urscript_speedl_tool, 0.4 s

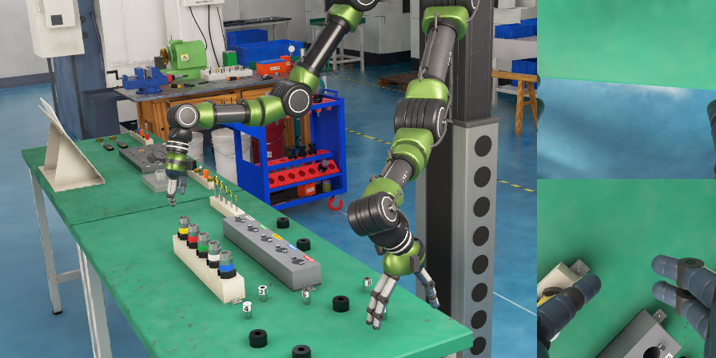R -306 627 1948, -14 93 34, 18 -31 93, 40, tips 0 -29 146, 12 28 146, -12 28 146. L 233 694 1305, 0 100 0, 90 0 43, 126, tips 0 75 145, 12 -74 147, -12 -74 147. Base. Camera 781, -2 29 96, 100 6 0

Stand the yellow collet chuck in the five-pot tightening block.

speedl(in_tool([-0.069, -0.116, -0.027, 0.44, -0.46, 0.83]), a=5) # right
rq_move(173) # right
set_thumb([0.000, 0.000, 0.000]) # right
set_index([0.000, 0.000, 0.000]) # right
set_middle([0.000, 0.000, 0.000]) # right
speedl(in_tool([0.000, 0.000, 0.000, 0.00, 0.00, 0.00]), a=5) # left
rq_move(0) # left
set_thumb([0.000, 0.000, 0.000]) # left
set_index([0.000, 0.000, 0.000]) # left
set_middle([0.000, 0.000, 0.000]) # left
set_base([0.000, 0.000, 0.000])
